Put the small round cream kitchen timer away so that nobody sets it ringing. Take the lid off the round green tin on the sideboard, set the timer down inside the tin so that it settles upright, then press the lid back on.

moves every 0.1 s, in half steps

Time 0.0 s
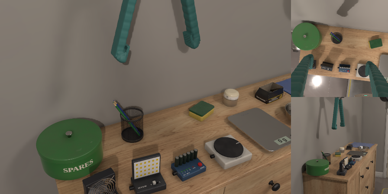C531 R508568418500600500590500544190e619492362

R500500500500500500489
R489506499
R472516497500500500468
R449530496
R430540495500500500460
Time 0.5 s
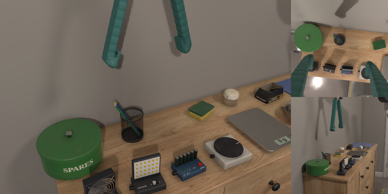C531 R500573417500600500590500544190e614494363

R419550493500500500460
R415550493501500502460
R413552493501500502460
R413554493499500502460
R411556494499500502460
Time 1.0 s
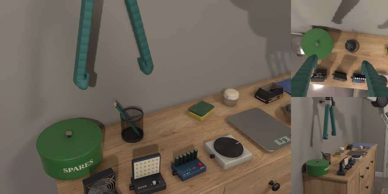C531 R476587415501600500590499544158e594506367

R413554493501500502460
R415558493501500502460
R417560494499500502460
R419562493499500504460
R422566495501500504460
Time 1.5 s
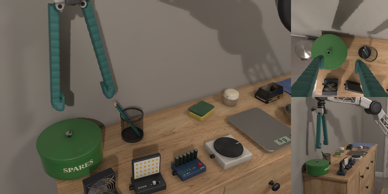C531 R453603413501600500590499544113e573522371

R430570495501500502460
R439574496499500502460
R453568496499500504460
R468558496501500504460
R481548499501500502467
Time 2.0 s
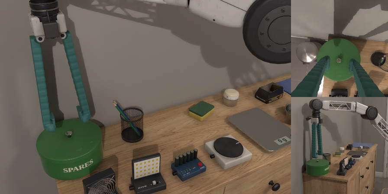C531 R440622412501600500590499544068e560533372

R492536500
R498520501
hold
hold
hold
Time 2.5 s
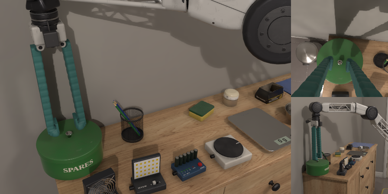C531 R439625412500600500590500544048e560533372

hold
hold
R501512502500500500493
R499524504500500500486
R499528504
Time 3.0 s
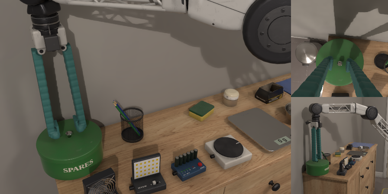C531 R439629413500600500590500544046e560533372

R502522501
R502514499
R500510500
R500506500
R500506500500500500479
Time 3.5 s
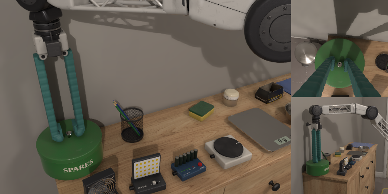C531 R439632413500600500590500544033e561533372

hold
R502508499
R500508500
hold
hold
R500498500500500500491
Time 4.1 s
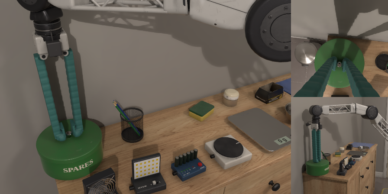C531 R439632413500600500590500544020e561533372

R500488500
R500466500
R504448499
R517424495
R535410490
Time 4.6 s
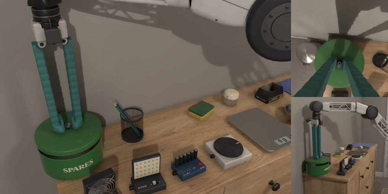C531 R441621413500600500590500544020e562531372

R556408493
R574418498
R591436508
R600456516
R606476524
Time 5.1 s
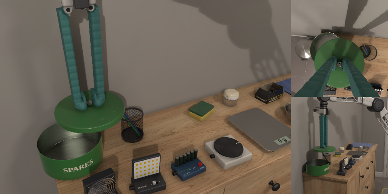C531 R461602413499600500590501544020e582514368

R608488530
R609498534
R608504536
R608508536
R608512536
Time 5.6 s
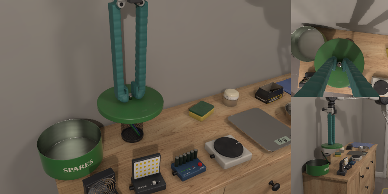C531 R491603422499600499590502544020e608498367

R606518537
R602524538
R599532541
R593542543
R582558542
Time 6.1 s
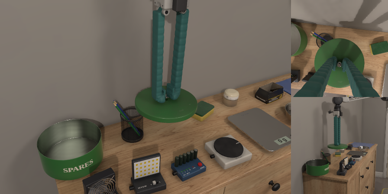C531 R518611433499600499590502544020e627490366

R568574541
R544588540
R524598535
R506598523
R498588515
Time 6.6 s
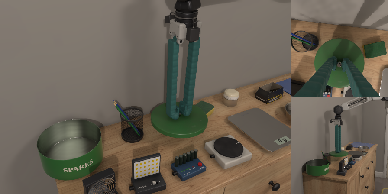C531 R528635442500600499590500544020e627491371

R496572509
R497554505
R498534501
R498522501501500502515
R500512500500500500514
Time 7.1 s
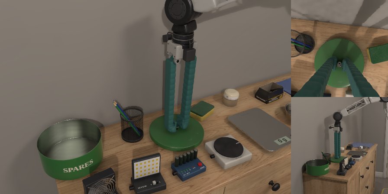C531 R527649444500600500590500544020e623493374

hold
R500502500
hold
hold
hold
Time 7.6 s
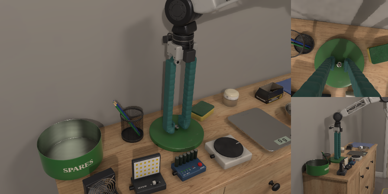C531 R527649444500600500590500544034e623493374

hold
hold
R502480499500500500511
R502458501500500500533
R513434509
R527424522500500500540
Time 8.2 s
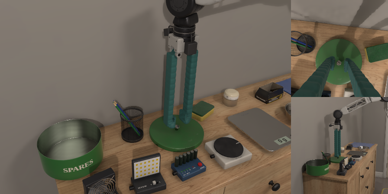C531 R528642445500600500590500544034e626492373

R547422535500500500540
R558432546500500500540
R567446556499500498540
R574456558499500498534
R575466562
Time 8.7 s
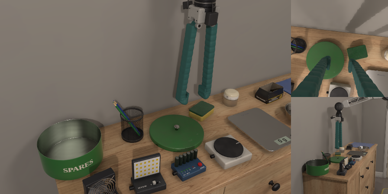C531 R545625457499600499590502544071e637488373

R578470563
R580478563
R582482562
R580488565
R581496567
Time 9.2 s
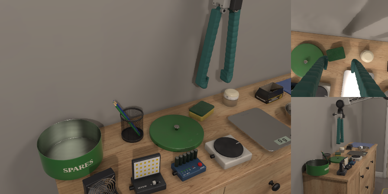C531 R566618474498600499590502544087e646487377

R580506565503500495500
R580514563
R572528559
R564540551
R548546539
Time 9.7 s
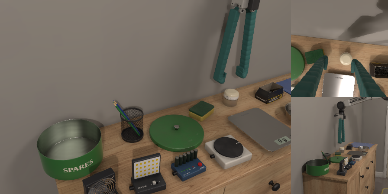C531 R587624491499600499590502544087e651489384

R534548526
R516542514
R508530506
R502514501
hold
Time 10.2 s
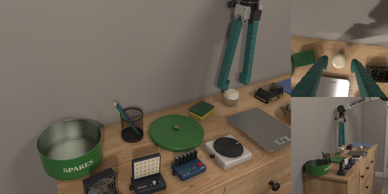C531 R592633495500600499590500544087e651490388

R500500500
R500500500
R500502500
R498516501
R496534499
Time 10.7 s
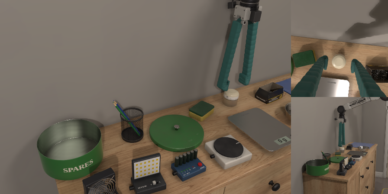C531 R592635495500600500590500544087e651490388

R496550499
R498558499
R498556501
R500548500
R500534500
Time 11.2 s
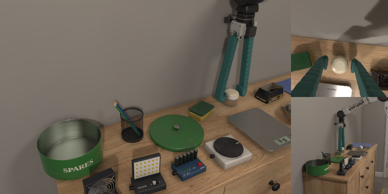C531 R591649495500600500590500544087e648492392

R500524500501500502462
R500514500
R500506500
hold
hold
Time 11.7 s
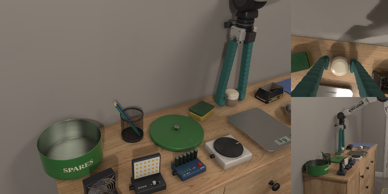C531 R591653494500600500590500544077e648492393

hold
hold
hold
hold
R500478500
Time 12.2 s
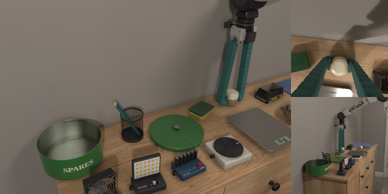C531 R591653494500600500590500544062e648492393

R500452500
R493424496
R485408490
R470404483499500498500
R453410474
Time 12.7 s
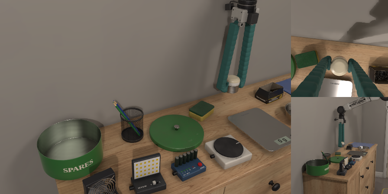C531 R587633492500600501590500544062e650489386

R434426464
R422440457
R414456453
R411464450
R407474451
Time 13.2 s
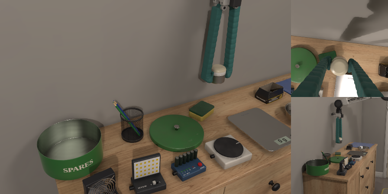C531 R566617481502600501590498544062e643489380

R407478449
R407482449
R407482449
R406486447
R404486448
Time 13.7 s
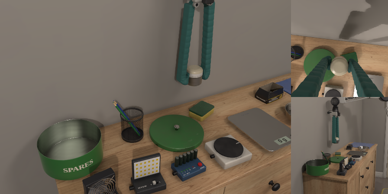C531 R541612467502600501590498544062e632492378

R405486450
R407486449
R404488448
R404488448
R406486447
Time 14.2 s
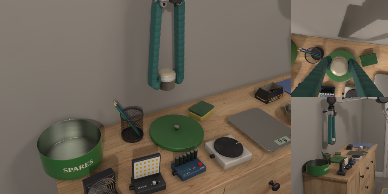C531 R515609453502600501590498544062e618496377

R407488449
R407488449
R404490448
R404490448
R404492448
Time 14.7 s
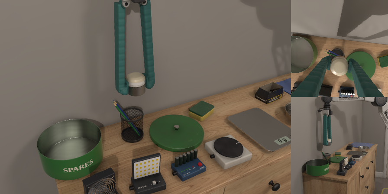C531 R489605438501600501590498544062e600504376

R405494450
R406498447
R404502448
R405508450
R407520451
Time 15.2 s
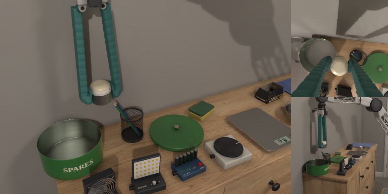C531 R463606424501600501590499544062e579518374

R410532454
R418546460
R428558466
R447560475
R464554483
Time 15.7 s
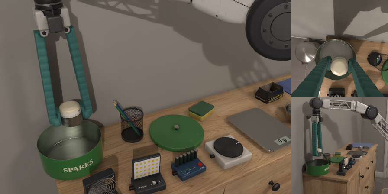C531 R442619414502600500590498544062e561533373

R481542491
R493528496
R498512499
hold
hold
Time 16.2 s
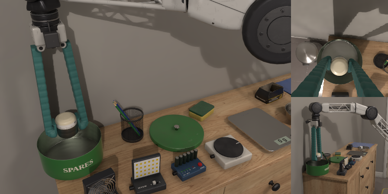C531 R439626413500600500590500544062e560533372

hold
R502516499
R502538499
R500558500
R500568500
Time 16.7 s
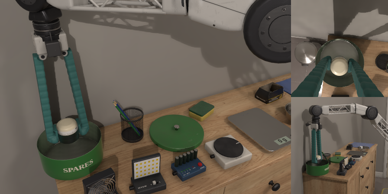C531 R439634413501600500590500544062e560533372

R500570500
R502562499
R502548499
R502536499
R501524502
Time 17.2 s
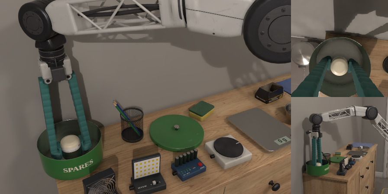C531 R439650413500600500590500544062e560533372

R501516502500500500515
R500508500
hold
hold
hold
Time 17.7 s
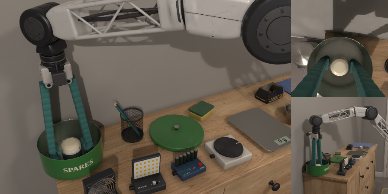C531 R439652413500600500590500544077e560534372

hold
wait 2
R502478499501500502512
R502452499
R504422501500500500500
R506412500
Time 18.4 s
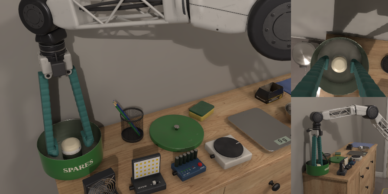C531 R439643413500600500590500544085e562532372

R526404497
R548408493
R573422492
R589442492499500498492
R600458493
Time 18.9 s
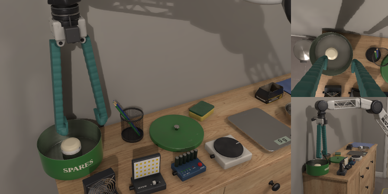C531 R454621411499600500590500544089e576518368

R605472496499500498484
R609482503
R608488509499500498475
R605496521
R603498534499500496467
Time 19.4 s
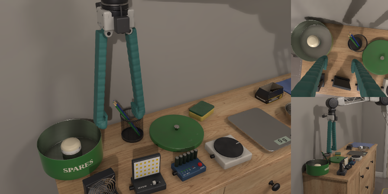C531 R483617413498600500590501544088e603500364

R600504545
R595506550501500498466
R594510555
R591516558
R586526561
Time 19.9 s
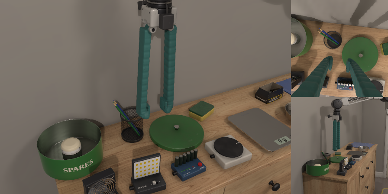C531 R509620426498600499590502544048e621492365

R578534563
R569550560
R557560555
R539560543
R525556528
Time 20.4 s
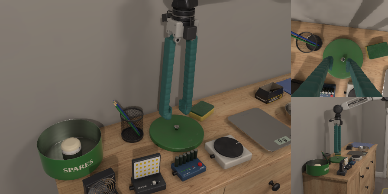C531 R526633442499600499590502544048e627491371

R513546515
R507532509
R502516501
R500504500
hold
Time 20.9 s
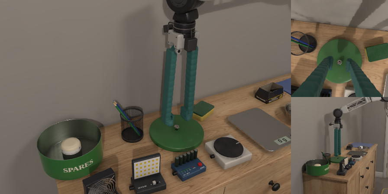C531 R528641444500600500590500544048e626492372

hold
R499516498500500500494
R499532498500500500486
R499538498
R500532500
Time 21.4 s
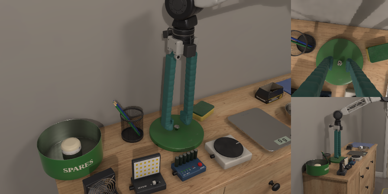C531 R527646443500600500590500544048e624493373

R500524500
R502516499
R502508499
R500504500
R500504500
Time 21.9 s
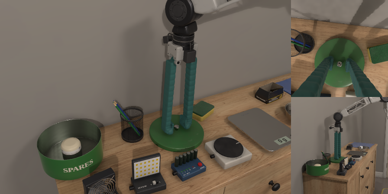C531 R527650443500600500590500544042e623493374

R500506500500500500470
hold
hold
hold
hold
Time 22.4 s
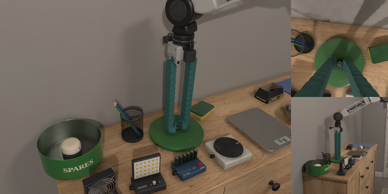C531 R528650443500600500590500544020e623493374

R500492500
R500476500500500500492
R503448497
R506424492
R506404486
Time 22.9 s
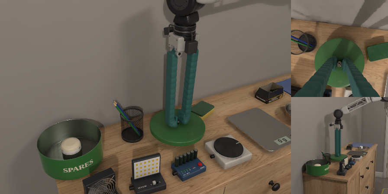C531 R528640443500600500590500544020e627491371

R502398477
R485400469
R467404464
R446420461
R429434460
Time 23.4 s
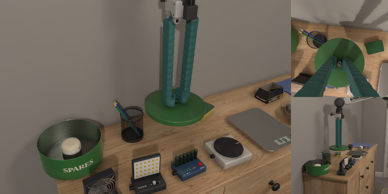C531 R522614434500600501590500544020e629489365

R413450462
R405460464
R399470466
R397476466
R395484467
